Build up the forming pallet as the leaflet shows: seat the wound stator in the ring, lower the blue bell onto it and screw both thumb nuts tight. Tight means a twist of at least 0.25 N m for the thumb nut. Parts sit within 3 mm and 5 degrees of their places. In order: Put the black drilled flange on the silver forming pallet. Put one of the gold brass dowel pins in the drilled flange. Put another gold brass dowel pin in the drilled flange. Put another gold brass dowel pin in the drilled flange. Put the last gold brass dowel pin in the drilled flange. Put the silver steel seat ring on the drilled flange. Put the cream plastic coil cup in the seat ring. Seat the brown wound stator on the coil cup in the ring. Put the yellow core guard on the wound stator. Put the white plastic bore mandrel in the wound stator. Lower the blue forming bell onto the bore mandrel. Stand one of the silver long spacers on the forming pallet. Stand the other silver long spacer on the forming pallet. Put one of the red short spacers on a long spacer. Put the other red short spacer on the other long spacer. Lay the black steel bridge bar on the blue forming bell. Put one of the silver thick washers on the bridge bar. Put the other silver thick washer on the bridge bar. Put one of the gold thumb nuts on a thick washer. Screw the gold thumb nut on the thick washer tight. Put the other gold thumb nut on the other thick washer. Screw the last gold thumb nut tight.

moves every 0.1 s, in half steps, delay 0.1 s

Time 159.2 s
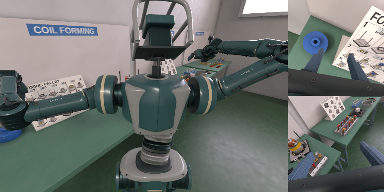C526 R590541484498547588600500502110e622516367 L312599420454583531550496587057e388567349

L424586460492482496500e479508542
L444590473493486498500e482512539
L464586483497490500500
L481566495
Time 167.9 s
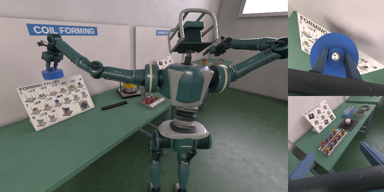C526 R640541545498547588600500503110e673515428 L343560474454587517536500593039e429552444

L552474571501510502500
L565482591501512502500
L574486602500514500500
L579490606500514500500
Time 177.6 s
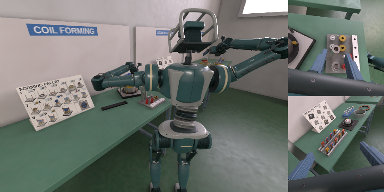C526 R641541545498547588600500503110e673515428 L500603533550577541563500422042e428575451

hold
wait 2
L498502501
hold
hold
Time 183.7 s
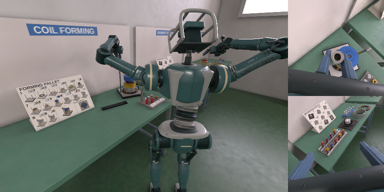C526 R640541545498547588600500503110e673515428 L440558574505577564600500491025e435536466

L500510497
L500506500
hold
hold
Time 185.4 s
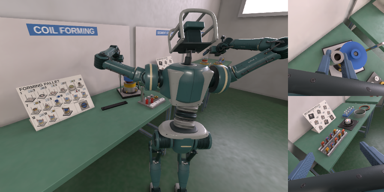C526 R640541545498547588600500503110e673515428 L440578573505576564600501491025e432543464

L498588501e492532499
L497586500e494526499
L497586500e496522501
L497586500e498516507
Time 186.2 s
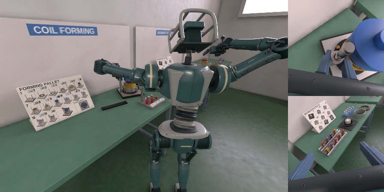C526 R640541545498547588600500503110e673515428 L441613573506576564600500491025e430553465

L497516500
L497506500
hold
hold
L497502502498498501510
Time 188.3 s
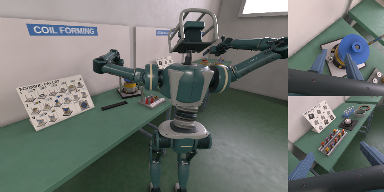C526 R641541545498547588600500503110e673515428 L443583569509577563599500486043e430550460

L574502433494532502500
L588502424494536502500
L593502423494538502500
L583502434494534502500
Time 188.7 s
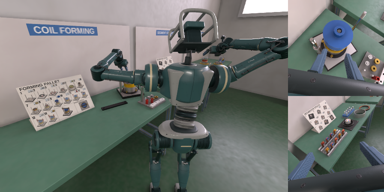C526 R641541545498547588600500503110e673515428 L457583556520579557594501465043e428562455

L566502449494528502500
L560504454494524502500
L566506449496526501500
L579518436494532502500
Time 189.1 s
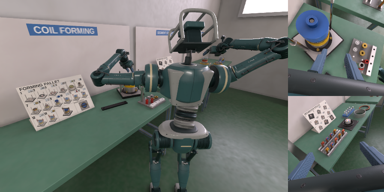C526 R641541545498547588600500503110e673515428 L472583544530582549584502446043e428568454

L591536428494538502500e501518492
L584556432494534502500e501524489
L564574448494526502500e504536492
L538574468496516501500e504542489
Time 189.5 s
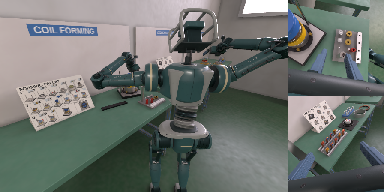C526 R641541545498547588600500503110e673515428 L490590530539584538569501428043e428573452

L517558487e505532491
L506538495500502500500e503520488
Le502508496
hold
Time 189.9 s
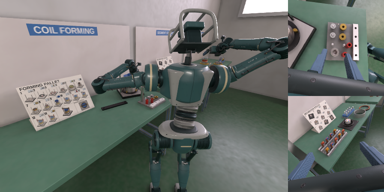C526 R640541545498547588600500503110e673515428 L495603525541585534563500423043e429580450

hold
hold
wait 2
L498502501
hold
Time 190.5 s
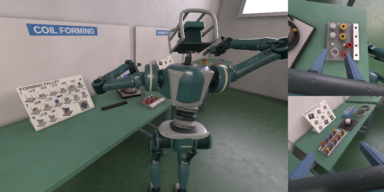C526 R641541545498547588600500503110e673515428 L495603525541585534563500423043e429580450

hold
hold
L509510508
L518522517
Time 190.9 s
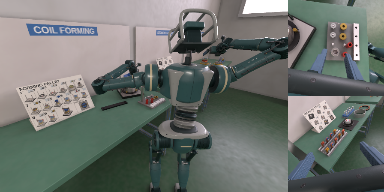C526 R641541545498547588600500503110e673515428 L495603525541585534563500423043e429580450

L517536515
L512546509
L505552504
L501550502
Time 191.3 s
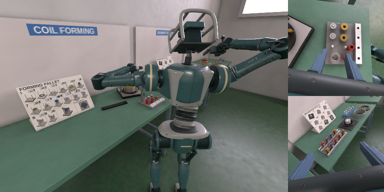C526 R641541545498547588600500503110e673515428 L498611528541585533563500423043e428574452

L500538500
L500524500
L500512500
hold
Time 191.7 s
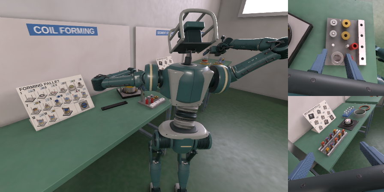C526 R641541545498547588600500503110e673515428 L498619528541585534563500423043e428576451

hold
L500500500500500500460
L500500500500500500460
L500500500500500500460
hold
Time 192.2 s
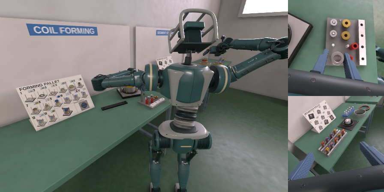C526 R641541545498547588600500503110e673515428 L498619528541585534563500423032e428576451

hold
hold
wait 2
L500486500
L500470500
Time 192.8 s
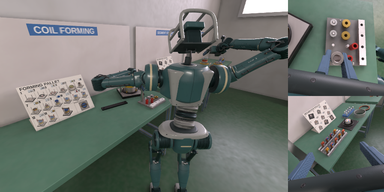C526 R641541545498547588600500503110e673515428 L498619528541585533563500423025e428576451

L500456500
L500450500
L499452506502498499500
L498454517500492500500
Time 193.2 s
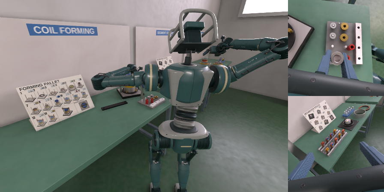C526 R640541545498547588600500503110e673515428 L498610528541585533563500423025e428574452

L495446536500478500500
L493432556500464500500
L491420573502452499500e523360540
L489414584503446500500e538362546
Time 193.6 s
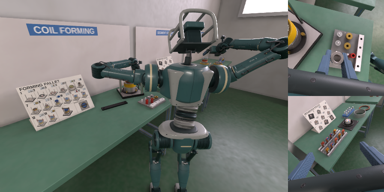C526 R640541545498547588600500503110e673515428 L497598537534585540577499436025e429557457

L487414588500442500500e552372551
L486414589500438500500e563384552
L485414592502436499500
L484414591503436500500
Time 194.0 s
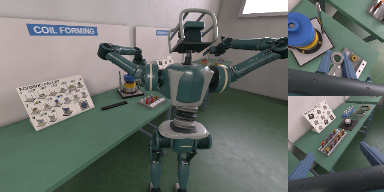C526 R640541545498547588600500502110e673515428 L494581556513585551597500475025e439529467

L484414588501436502500e582428560
L485416585500438500500e569462570
L486426577502446499500e552490574
L487436565502454499500e543506568
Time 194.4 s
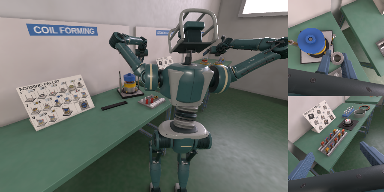C526 R641541545498547588600500502110e673515428 L491563575489585551598500521025e455514481

L490454546503466500500e532510554
L493468530501478502500e521510537
hold
L498494504
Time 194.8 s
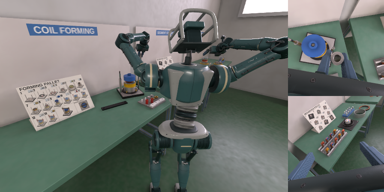C526 R641541545498547588600500503110e673515428 L489555584478585548591500542025e463516493

L500498500502500499500
hold
L500496497500500500500
hold
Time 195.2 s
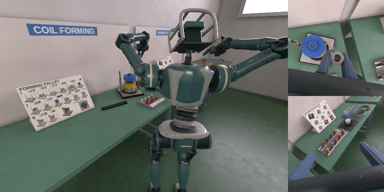C526 R640541545498547588600500503110e673515428 L489555584478585548591500542025e463516493

L500498500
L494500512e499512511
L488502524e497522522
L481504535501500502500e504522528
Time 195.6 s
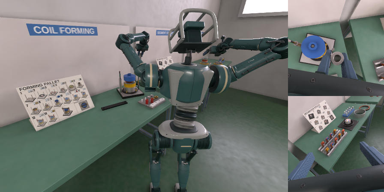C526 R641541545498547588600500503110e673515428 L488555586478585548591500542025e463517494

L481506540501500502500
L484510532
L492512519
L496512505
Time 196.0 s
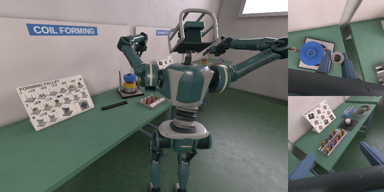C526 R641541545498547588600500503110e673515428 L485557593477585548591501542025e464520499

L500508500
L500508500
L500508500
L500506497
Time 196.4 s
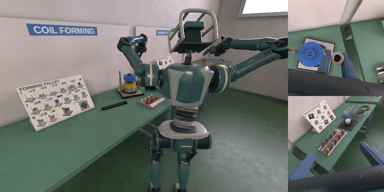C526 R640541545498547588600500503110e673515428 L484560594477585548591501542025e464521500

hold
L502496499
hold
L502500499
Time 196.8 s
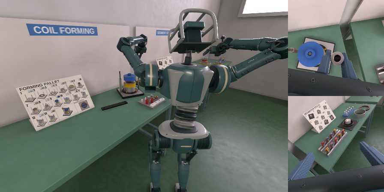C526 R640541545498547588600500503110e673515428 L484561594477585548591501542025e464522500

L502512499
L500530500
L500554500
L499574498
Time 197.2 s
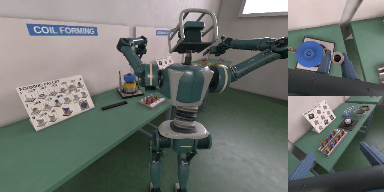C526 R640541545498547588600500503110e673515428 L484565594477585548591500542025e463522500

L499584498e486528511
L500584500e487530513
L500586500e491528515
L500586500e494526515
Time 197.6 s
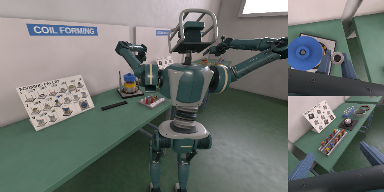C526 R640541545498547588600500503110e673515428 L484583594478585548591500542025e460528502

L499586498e498526517
L499586498498498501500e499530518
L499584498
L498580501
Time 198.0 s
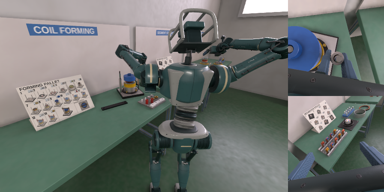C526 R641541545498547588600500503110e673515428 L484602594477585548591501542025e459534505

L498564501
L498546501
L498528501
L498516501
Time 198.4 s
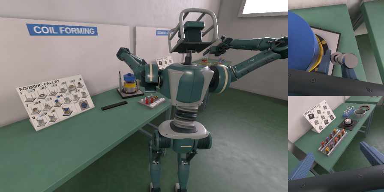C526 R641541545498547588600500503110e673515428 L485615593477585547591501542025e460539509

L498506501
hold
hold
L498504501500500500510
L498504501500500500508
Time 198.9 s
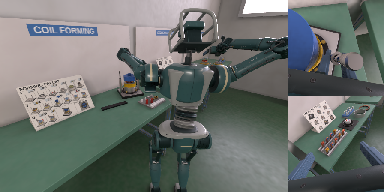C526 R641541545498547588600500503110e673515428 L485616593477585548591501542025e460539509

hold
L499502498
L500490497
L500474500
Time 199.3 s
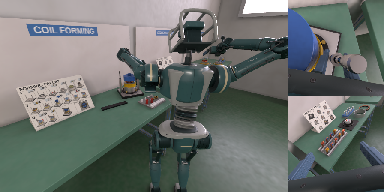C526 R641541545498547588600500503110e673515428 L484617594477585548591501542033e460540509

L500456500
L500444500e495482486
L504446495500504500500e489484483
L507458487500510500500
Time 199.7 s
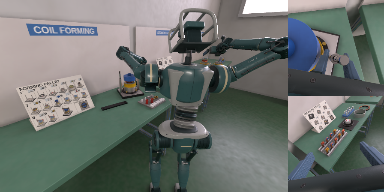C526 R641541545498547588600500503110e673515428 L484607594477585548591501542033e460536507

L515478473500520500510
L523494464499530498500
L524506459497534500500
L524512459497532500500
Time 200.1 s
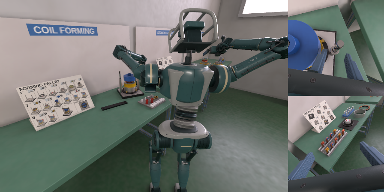C526 R641541545498547588600500503110e673515428 L488603587486585551597501526043e455534502

L523518452497536500500
L528524435497548500500
L528526428497552500500e462510454
L524522436497546500500e471506459
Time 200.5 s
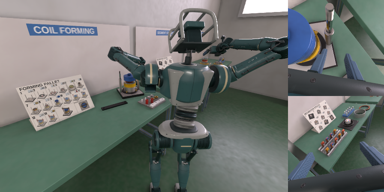C526 R641541545498547588600500503110e673515428 L493608575501586551600501496043e448536494

L520520447496538501500e474512467
L513518452496534501500
L514520443497538500500
L518526423497552502500
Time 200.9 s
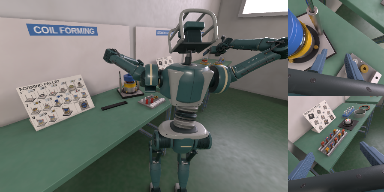C526 R641541545498547588600500503110e673515428 L497611564515587547595501468043e442539486

L522532407495562504500
L524532400495566504500
L522530410497560502500
L516524429497550502500
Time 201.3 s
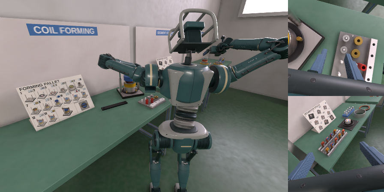C526 R640541545498547588600500503110e673515428 L502618544531589534572501430043e435546476

L512522440497542502500
L514522439497540502500
L515526431497546502500
L514532421497552502500
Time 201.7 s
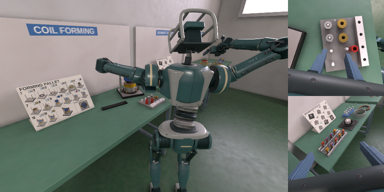C526 R641541545498547588600500503110e673515428 L505622531539590521546501411043e431552470

L514534426497548502500
L508532448500534503500
L504522472498518501500
L501510489
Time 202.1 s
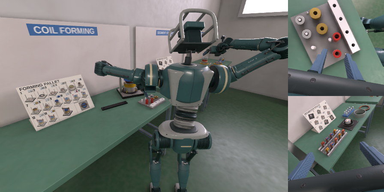C526 R641541545498547588600500503110e673515428 L507629517542591508518501402043e430556467

L502502499500502500500
hold
L500500500
L503506500
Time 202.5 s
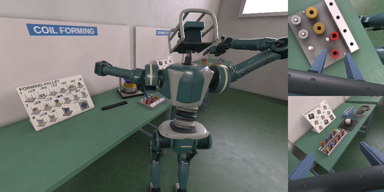C526 R641541545498547588600500503110e673515428 L508630517542591507516500401043e430556467

L507518499
L510532500e509476531
L508542501e515470542
L504544502e519474544
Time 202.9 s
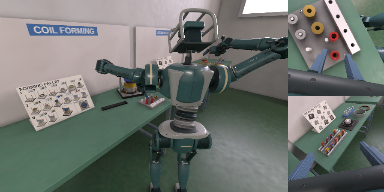C526 R641541545498547588600500503110e673515428 L509634517542590507516500401043e431554470

L501544502e517486538
L500536500e513492530
L500526500e511494524
L498514501e511494517
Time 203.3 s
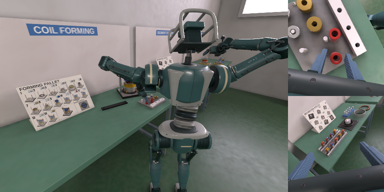C526 R641541545498547588600500503110e673515428 L509643517542590507516500401043e435550479

L500506500e502496506
Le501500502
hold
L500500500500500500460
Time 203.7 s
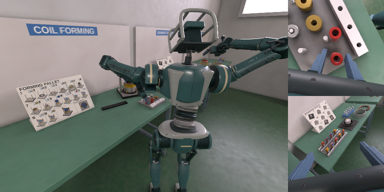C526 R640541545498547588600500503110e673515428 L509644517542590507516500401043e436549481

L500500500500500500460
L500500500500500500463
hold
hold
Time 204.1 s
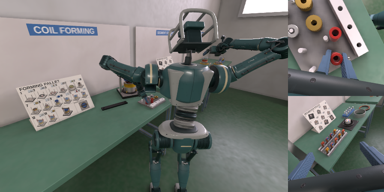C526 R641541545498547588600500503110e673515428 L509644517542590507516500401024e436549481

hold
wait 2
L500486500
L500468500
L500456500
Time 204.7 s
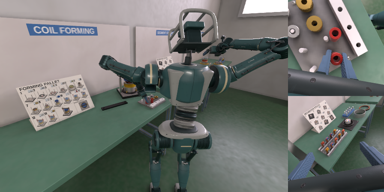C526 R641541545498547588600500503110e673515428 L509642517542590507516500401023e435549480

L497454500
L489454506500496500500
L477452516500492500500
L453446531500486500500
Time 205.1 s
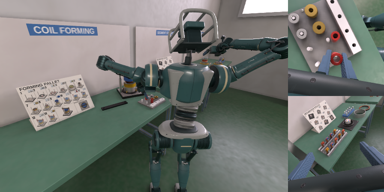C526 R641541545498547588600500503110e673515428 L508632518542591508518500402023e433548473

L431438545500480500500
L416432555500474500500
L410430560498472501500
L405432563498470501500
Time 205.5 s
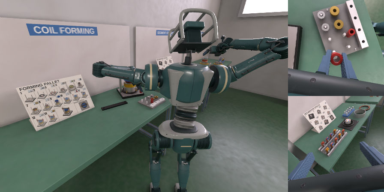C526 R640541545498547588600500503110e673515428 L493619528540590515533500406023e429556460

L403434565500470500500
L401434564500468500500e501490502
L401434564500468500500e505468514
L401434564500468500500e509454521
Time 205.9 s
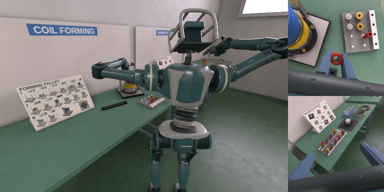C526 R640541545498547588600500503110e673515428 L473605541537590522553499415023e428558457

L402434566501470502500e512446526
L402434563501470502500
L404434562501470502500
L411438558501472502500
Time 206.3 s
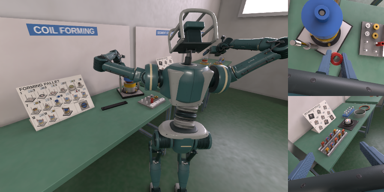C526 R640541545498547588600500503110e673515428 L452591555531590530571499429023e431547462

L422448553501476502500
L442462540501482502500
L463476524500488500500
L481488512500494500500
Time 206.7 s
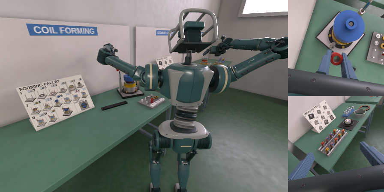C526 R641541545498547588600500503110e673515428 L437581564525591534581500441023e436538471

hold
hold
hold
hold
L510502513
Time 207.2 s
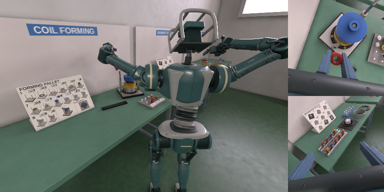C526 R641541545498547588600500503110e673515428 L436580565525590535582500442023e437537473

L521506527498500501500
L526510533
L523512530
L513514517
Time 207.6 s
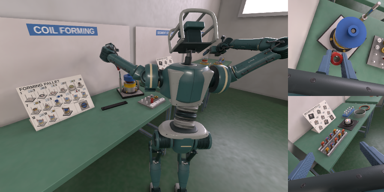C526 R641541545498547588600500503110e673515428 L440582571524591534582500442023e439535477

L505514506
L500514500
L499512498
L499508498
